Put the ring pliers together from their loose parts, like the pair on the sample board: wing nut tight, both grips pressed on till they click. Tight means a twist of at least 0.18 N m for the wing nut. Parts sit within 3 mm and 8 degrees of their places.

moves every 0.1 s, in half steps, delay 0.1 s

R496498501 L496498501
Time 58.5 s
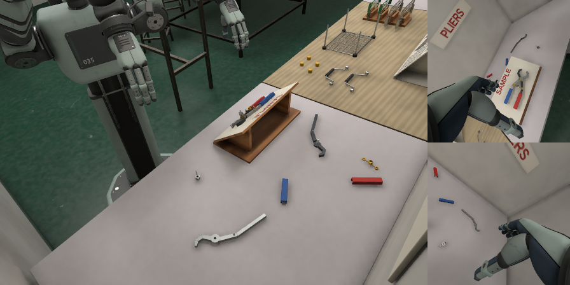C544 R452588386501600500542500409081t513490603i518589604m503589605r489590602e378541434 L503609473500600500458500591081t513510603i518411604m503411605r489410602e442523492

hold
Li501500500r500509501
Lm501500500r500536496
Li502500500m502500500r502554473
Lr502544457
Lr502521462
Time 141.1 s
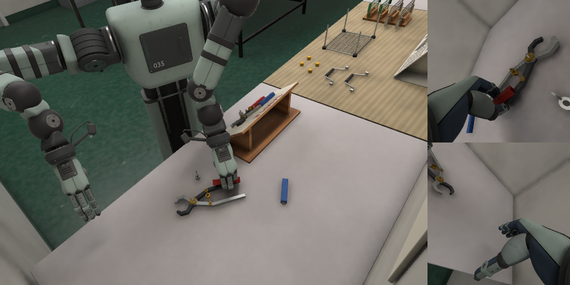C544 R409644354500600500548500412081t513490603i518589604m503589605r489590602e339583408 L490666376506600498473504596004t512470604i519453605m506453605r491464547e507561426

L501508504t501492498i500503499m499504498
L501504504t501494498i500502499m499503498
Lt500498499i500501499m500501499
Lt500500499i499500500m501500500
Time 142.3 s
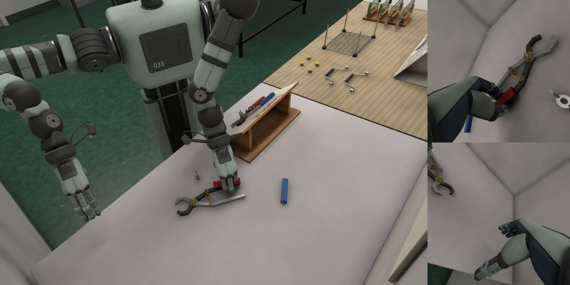C544 R409644354500600500548500412081t513490603i518589604m503589605r489590602e339583408 L490668376506600498473504596009t512472604i519451605m506451605r491464547e507563425

L501484504
L501484504i500499500m500498500r500501503
L501484504t501500500r501502505
L501486502r501502505
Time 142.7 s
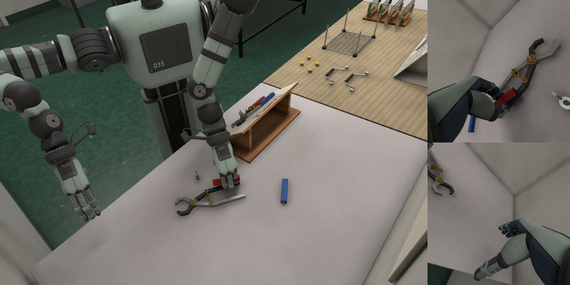C544 R409644354500600500548500412081t513490603i518589604m503589605r489590602e339583408 L490665376506600498473504596009t512472604i519450605m506450605r491464547e507560427

L501490502i501499501r500501505
L501492502r500501504
hold
hold
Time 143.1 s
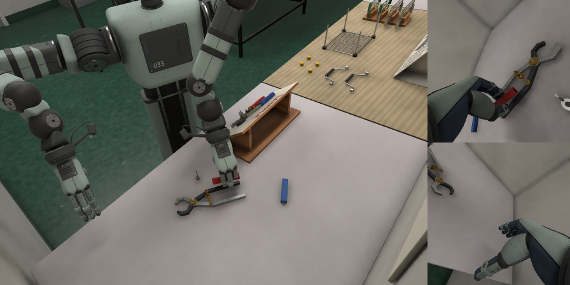C544 R409644354500600500548500412081t513490603i518589604m503589605r489590602e339583408 L490663376506600498473504596011t513472604i520449605m506449605r491466554e508558427

Lr500500501
hold
Li500503500m499501501
Li500502499m499499500
Lt500496499i499503499m499502499r500500499
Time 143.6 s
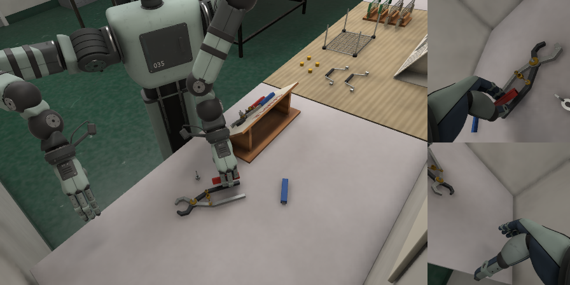C544 R409644354500600500548500412081t513490603i518589604m503589605r489590602e339583408 L490663376506600498473504596011t513472604i520449606m506449605r492466555e508558427

Lt501495499i499503499r500500497
L501498502
L505496494
L508494485496500501500r500500498
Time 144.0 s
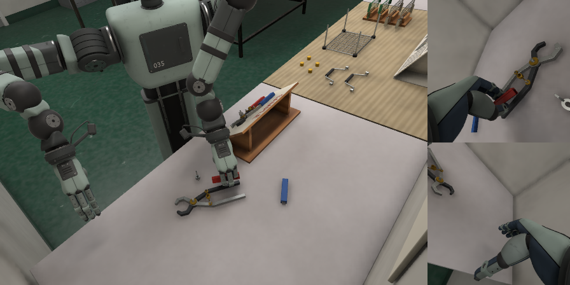C544 R409644354500600500548500412081t513490603i518589604m503589605r489590602e339583408 L490663376506600498473504596006t513469603i520452605m505450604r492466553e508558427

L516494472492500500500r500500498
L522490457488502502500m500501500
L528488447486502502500t500498499i500502499r500499498
L529488445485500500500
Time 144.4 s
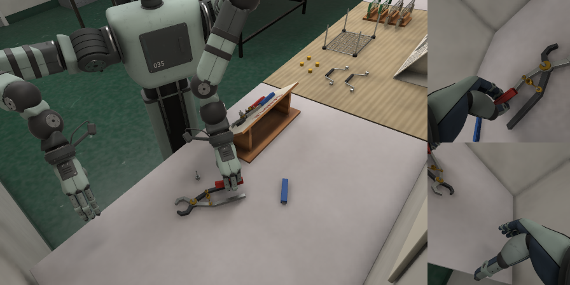C544 R409644354500600500548500412081t513490603i518589604m503589605r489590602e339583408 L493661369506600493473509596006t513469604i520452605m505450604r492466551e510559427

L528490443485500500500
L528492443483500499500t500498500
L528496443480500498500
L528500443478502496500
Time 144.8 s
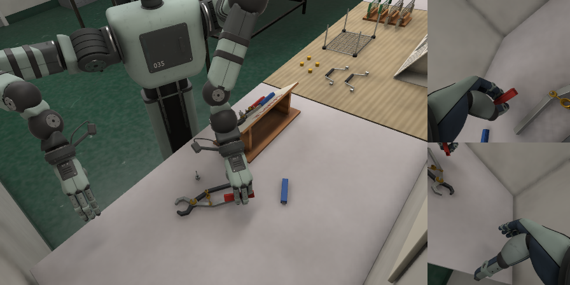C544 R409644354500600500548500412081t513490603i518589604m503589605r489590602e339583408 L499659356506598482473519594005t513469603i520452605m505451604r492465550e513562426

L529506445475502495500
L527510445473500494500
L527512445470500492500
L527512445472500492500
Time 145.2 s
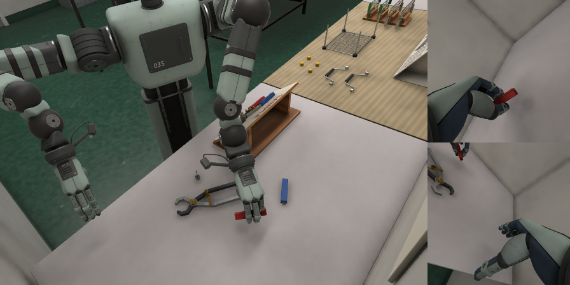C544 R409644354500600500548500412081t513490603i518589604m503589605r489590602e339583409 L506660343510593465475536590005t513469604i520452605m505451604r492465550e513570423

L522514456477500495500
L517518467482500495500
L510520484489500497500
L505520496
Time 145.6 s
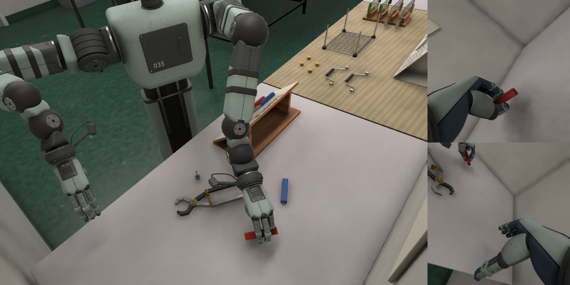C544 R409644354500600500548500412081t513490603i518589604m503589605r489590602e339583409 L511664332514586450477552582005t513469604i520452605m505451604r492465550e512581420

L501514502
L501508502
hold
Lt501498499
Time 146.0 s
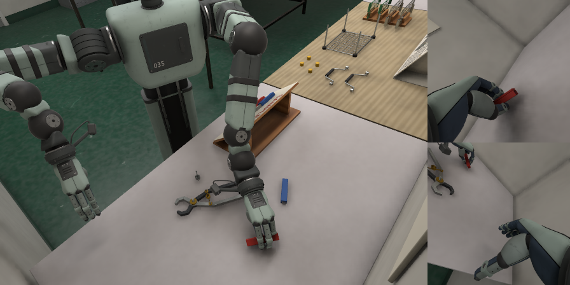C544 R409644354500600500548500412081t513490603i518589604m503589605r489590602e339583409 L511667331514585449477553581005t513469604i520452605m505451604r492465550e511585419

hold
hold
L502496499512500505500
L503496497525500507500
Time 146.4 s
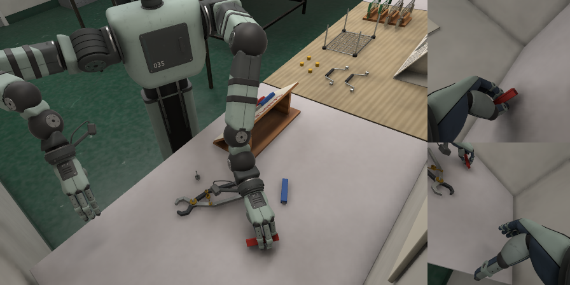C544 R409644354500600500548500412081t513490603i518589604m503589605r489590602e339583409 L511667331514585450477552582004t513468603i520452605m505451604r492465550e511585419

L505496496530500508500
L503498497530500509500t500499500
L503498495530500509500i500501500
L503498495532500509500t500501500i500499500
